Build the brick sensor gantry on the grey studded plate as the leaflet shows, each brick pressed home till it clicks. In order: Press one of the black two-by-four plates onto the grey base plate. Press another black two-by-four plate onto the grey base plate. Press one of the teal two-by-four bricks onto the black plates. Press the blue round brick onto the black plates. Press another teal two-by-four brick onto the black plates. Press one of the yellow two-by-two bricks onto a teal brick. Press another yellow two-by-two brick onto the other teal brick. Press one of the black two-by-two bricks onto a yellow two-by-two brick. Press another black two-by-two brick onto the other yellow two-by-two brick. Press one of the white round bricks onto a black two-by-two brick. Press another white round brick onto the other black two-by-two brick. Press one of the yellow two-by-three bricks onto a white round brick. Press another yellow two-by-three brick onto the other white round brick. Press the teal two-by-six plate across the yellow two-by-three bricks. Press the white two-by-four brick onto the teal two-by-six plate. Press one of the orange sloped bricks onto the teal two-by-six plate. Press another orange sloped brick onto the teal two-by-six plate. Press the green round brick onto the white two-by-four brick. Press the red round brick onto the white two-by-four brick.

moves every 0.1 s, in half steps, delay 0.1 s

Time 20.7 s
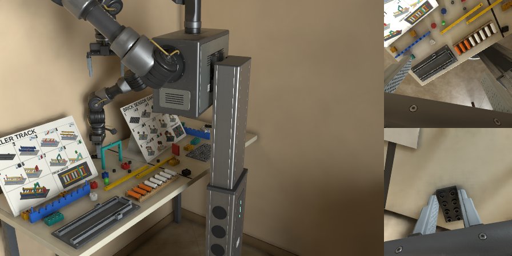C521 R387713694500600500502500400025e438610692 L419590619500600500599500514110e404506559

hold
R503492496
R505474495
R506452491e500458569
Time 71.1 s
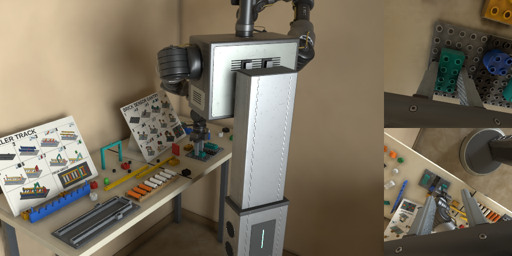C521 R563590689500600500519500402041e624508698 L513711700499600499555501583030e483605661

L500530500e509530486
L500528500
hold
L500516498
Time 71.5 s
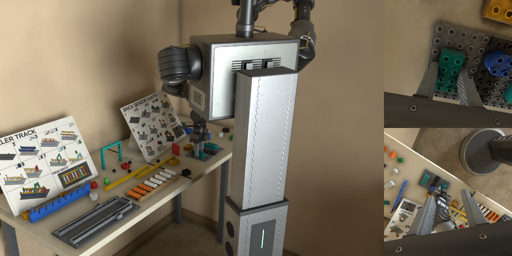C521 R563590688500600500519500402041e624508698 L513712700500600500555500583030e484608660

L500504498
L500500498
hold
L498500498500500500500
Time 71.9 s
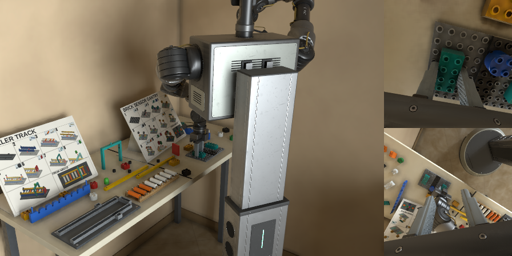C521 R563591689500600500519500402041e624508697 L513712700500600500555500583030e482608660

hold
hold
hold
hold
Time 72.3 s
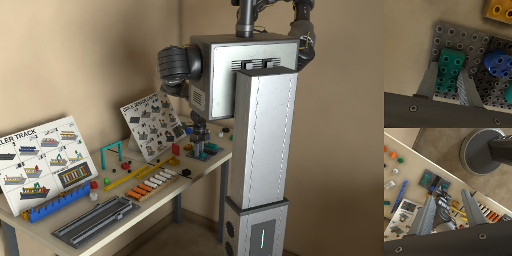C521 R563590689500600500519500402041e624508697 L513712700500600500555500583030e482608660

L500500500500500500516
L500500500
hold
hold
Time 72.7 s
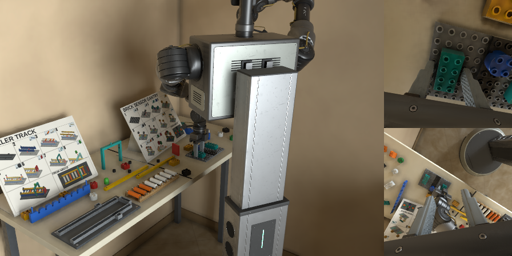C521 R563590689500600500519500402041e624508697 L513712700500600500555500583046e482608660

L496486497
L489460492
L468446477500494500500
L440452453500486500500
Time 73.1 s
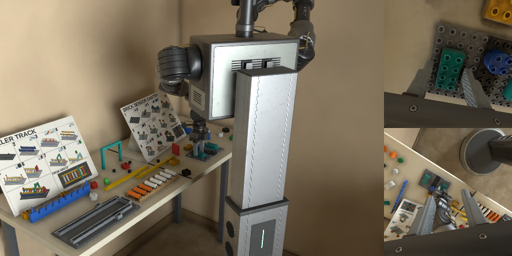C521 R563590689500600500519500402041e624508697 L513709699499600500555500583046e479606661

L416464434500474500500
L405474427500466498500
L401480425498460498500e373494454
L400484422498456500500e384494448
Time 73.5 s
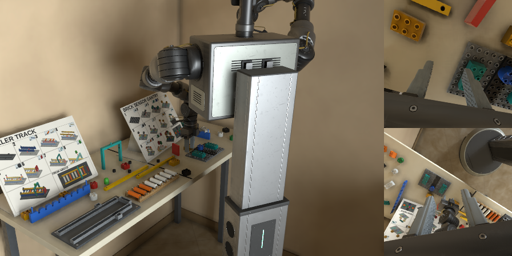C521 R563590689500600500519500402041e624508697 L499700688499600501542499591046e456602657

L401486425498454500500e390496439
L397488424498452500500e392492431
L397488426498450500500e397492424
L394488427498448500500e403492417
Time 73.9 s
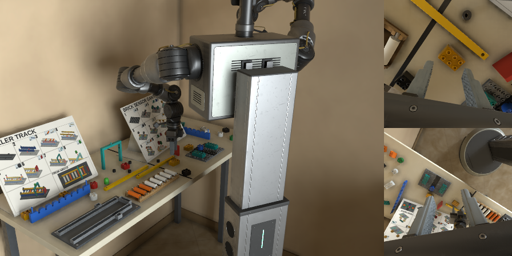C521 R563590689500600500519500402041e624508697 L477697672500600500509500600046e428600641

L394488429500448500500e410490412
L396490432500446500500
L397488434500446500500
L393488435498444500500
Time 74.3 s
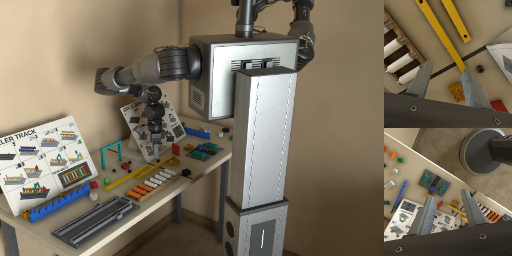C521 R562590689500600500519500402041e624508697 L456695658500600500473500596046e411598623

L392490437500444500500
L392492439500444500500
L390492437500442500500e451470398
L390490437500442500500
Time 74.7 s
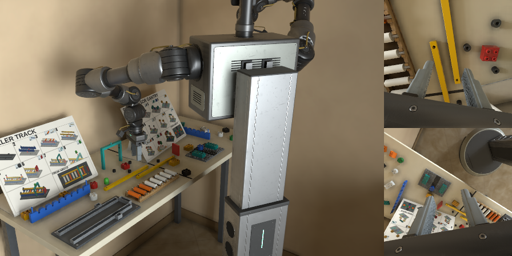C521 R563590689500600500519500402041e624508697 L438693647500600500442500582046e402595607

L392492437500442500500
L393492435500442500500
L393496433500442500500
L396498430500444500500
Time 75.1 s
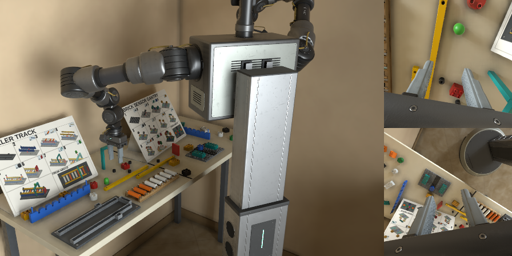C521 R563590689500600500519500402041e624508697 L414691633500600500413500549046e395588583

L398500428500444500500
L399500424500444500500
L402502423500444500500
L407506416500444500500e500478441
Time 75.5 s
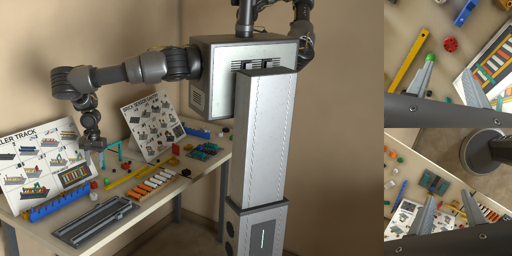C521 R562590689500600500519500402041e624508697 L397691621500600500401500517046e394586571

L412510413500446502500
L415512409500448502500
L417514405500450500500
L420514404500450500500
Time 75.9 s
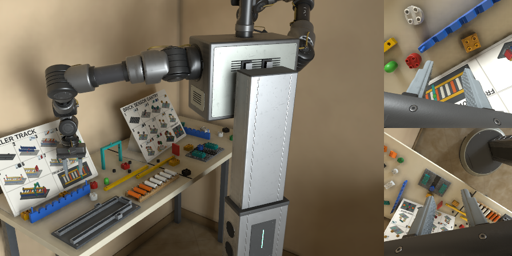C521 R563590689500600500519500402041e624508697 L377693601500600500403500476046e394582558

L424518401500452500500
L429520400500454502500
L431522398500456502500
L433522397500458502500
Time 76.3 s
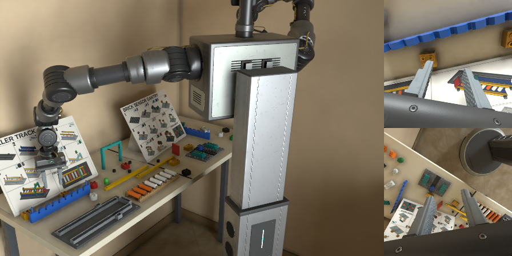C521 R563590689500600500519500402041e624508697 L362697582500600500416500446046e395583554

L438526402500464500500
L445528409500472500500
L458530428500482502500
L472532456500492502500
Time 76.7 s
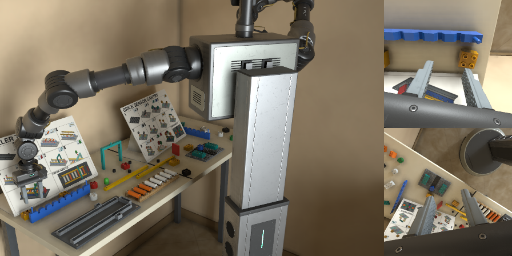C521 R563590689500600500519500402041e624508697 L351702563501600500430501428046e397590555

L488526481
L497514493
hold
L500500500
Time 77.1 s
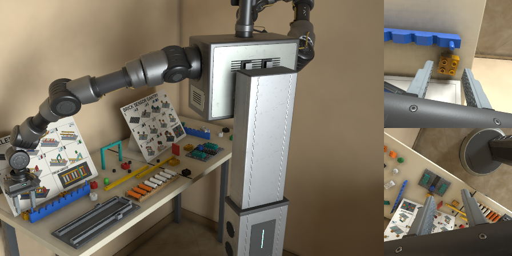C521 R562590689500600500519500402041e624508697 L348707559500600500432500427046e397594556

hold
hold
L500518502500498500500
L500534502
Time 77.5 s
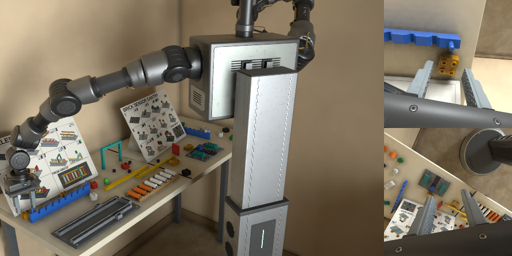C521 R563590689500600500519500402041e624508697 L348707559500600500432500427046e398595557

L500538502
L498526500
L500512500
hold
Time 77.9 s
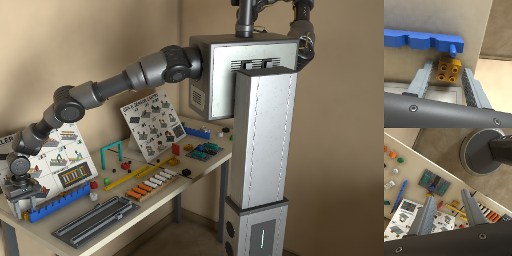C521 R562590689500600500519500402041e624508697 L348713559500600500433500426046e399602561

hold
hold
hold
L500500500500500500460
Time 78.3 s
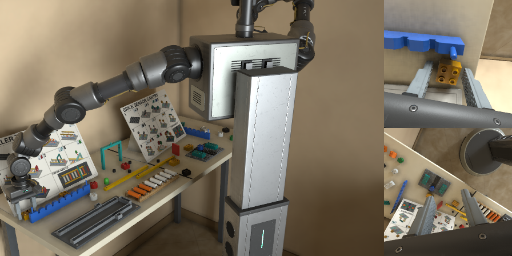C521 R563590689500600500519500402041e624508697 L348713559500600500433500426046e399602561

L500500500500500500460
L500500500500500500460
hold
L502484502
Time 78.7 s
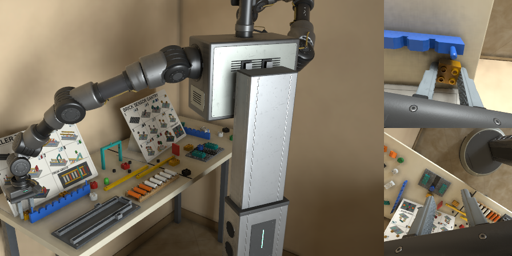C521 R563590689500600500519500402041e624508697 L348713559500600500433500426030e399602561

L505458507
L515440526
L535440556500502500500e484418470
L553452580500508500500e490432480
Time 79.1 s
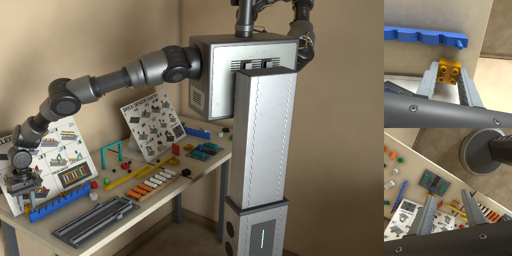C521 R562590689500600500519500402041e624508697 L350705562500600500433500426030e397594556

L563460592500514498500
L565468599500518498500
L565474599500518498500
L568476598500520498500
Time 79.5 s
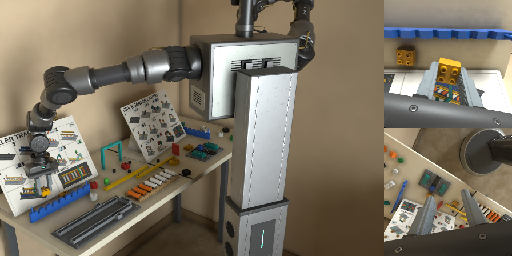C521 R563590689500600500519500402041e624508697 L363697583499600500425500434030e395583554

L573478594500520498500
L576480595500522500500
L577482593500522500500
L579484592500522500500
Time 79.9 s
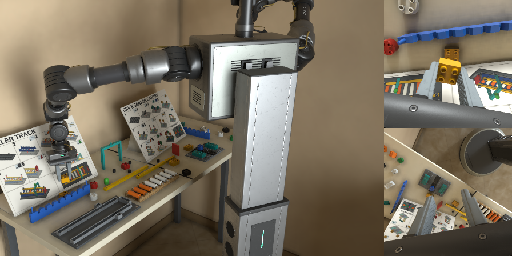C521 R563590689500600500519500402041e624508697 L377693602499600500416500446030e394583559

L582488588500522498500e495510552
L587490585500524500500e496512558
L589492582500526500500e498512561
L595496577500526500500
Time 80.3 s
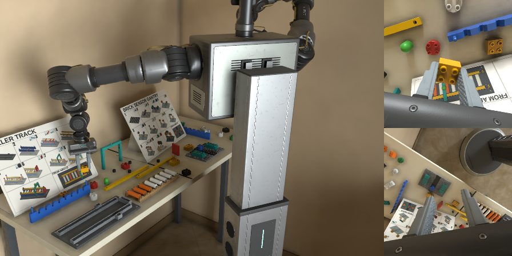C521 R562590689500600500519500402041e624508698 L392691617499600500409500458030e394584566

L595498575500524498500
L598500571500524498500
L600502570498526498500
L601504566500526500500e516522589
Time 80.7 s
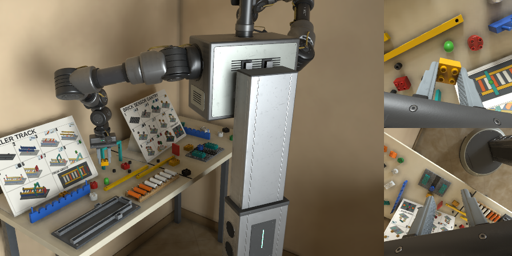C521 R563590689500600500519500402041e624508697 L413691633500600500403500476030e395590584

L603504566500526500500e523524595
L606504562500526500500e529526596
L606504562500526500500
L606506561500526500500
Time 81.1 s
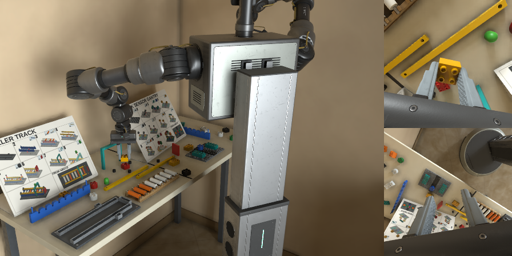C521 R563590689500600500519500402041e624508697 L431692644500600500400500492030e399594597

L604506560500526500500
L606506562500526500500
L606504562500526500500e565518601
L605502564500526500500e572502607
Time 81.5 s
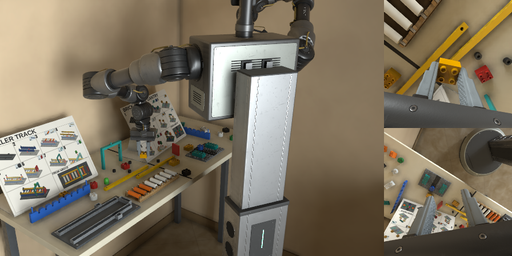C521 R562590689500600500519500402041e624508697 L454693658500600500401500512030e411600622

L601502564500524500500e577492604
L600502568500524500500e583496595
L600502568500524500500e589500586
L600500568500522500500
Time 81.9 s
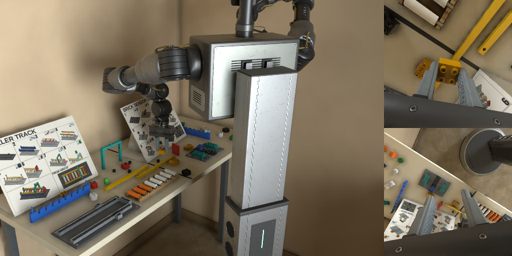C521 R563590689500600500519500402041e624508697 L473694671500600500404500528030e427600641

L600500568500522500500
L598500569502522500500
L600502571502522500500
L598504569502520500500
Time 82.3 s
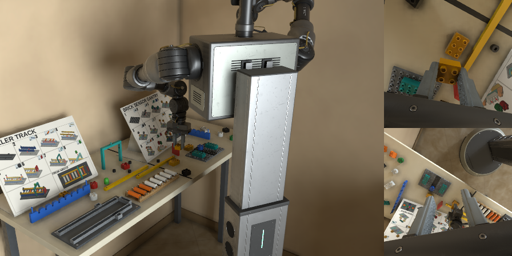C521 R563590689500600500519500402041e624508697 L490694683500600500409500541030e442600651

L598506569500520498500
L589516563500518498500
L575532554502514500500
L550542537502510500500
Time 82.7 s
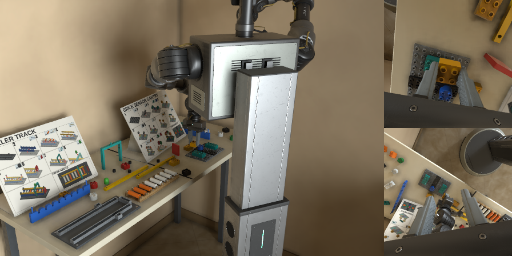C521 R563590689500600500519500402041e624508697 L510697697500600499415501553030e470602661

L523544519
L503532505
L498518500
hold
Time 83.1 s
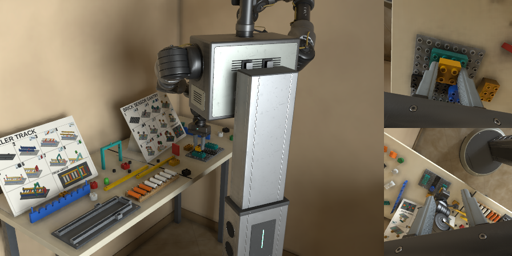C521 R563590689500600500519500402041e624508697 L513704700500600500416500555030e477605661

hold
hold
L499506496500500502500
L499512496497502504500
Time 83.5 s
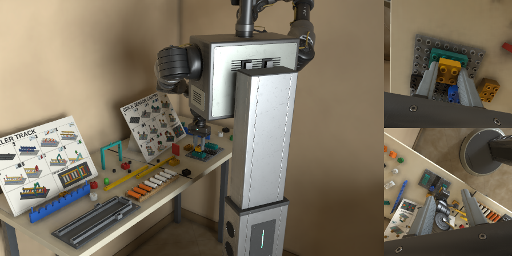C521 R563590689500600500519500402041e624508697 L513704700500600500416500555030e477605661

L499512496
L500510498
L500514500
L500518500
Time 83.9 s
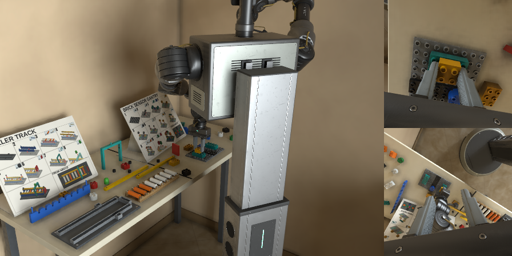C521 R563590689500600500519500402041e624508697 L513706699499600499417500555030e479607661

L500522500
L500520500
L500522500
L500520500
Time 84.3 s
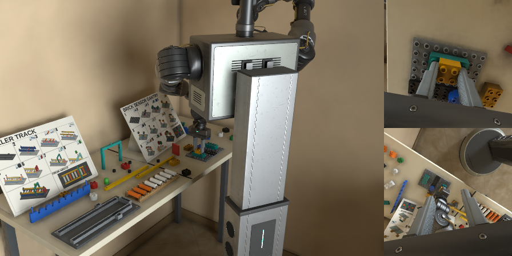C521 R563590688500600500519500402041e624508698 L513707699499600500417500555030e480607660

L500512500
L500504500
L500502500
hold
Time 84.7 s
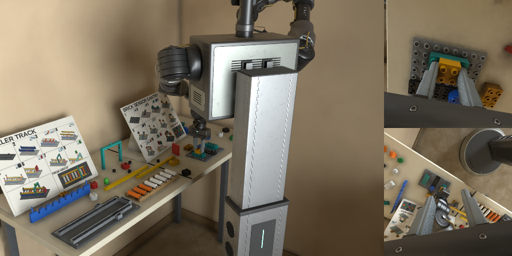C521 R563590689500600500519500402041e624508698 L513707700499600500417500555030e479607660

L498502498
hold
hold
hold
L498502498500500500516
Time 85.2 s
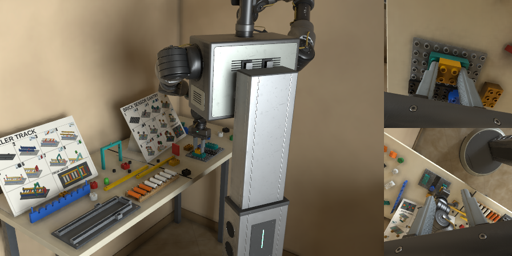C521 R563590689500600500519500402041e624508697 L513707700499600499417500555030e479607660

hold
hold
L500500500
L496486497
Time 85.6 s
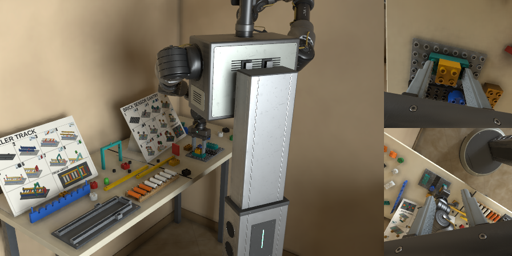C521 R563590689500600500519500402041e624508697 L513707699499600500417500555046e479607660

L487462491
L466448477500494500500
L440452455498488500500
L417464438498482500500e379484475
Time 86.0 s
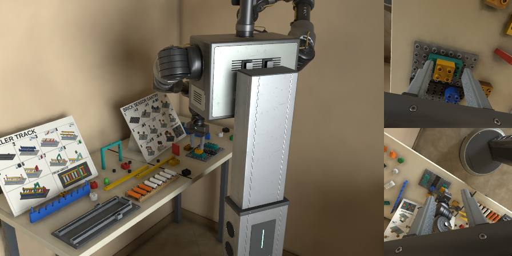C521 R563590689500600500519500402041e624508697 L509700696499600500415499553046e472605660

L406472432500478500500e376476468
L400476429500474500500e379470463
L400478429498474500500e385476454
L400482429498472500500e389484443
